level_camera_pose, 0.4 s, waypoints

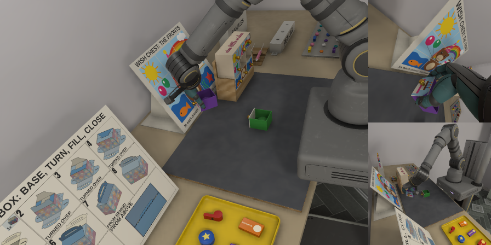R -62 547 812, 31 95 10, -31 0 95, 48, tips 12 6 105, 18 67 105, 3 67 105. Base. Camera 677, -12 61 79, 98 19 0
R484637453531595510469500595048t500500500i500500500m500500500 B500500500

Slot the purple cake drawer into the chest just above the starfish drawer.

R483635453525595520438500578033t500510500i500494499m500496499
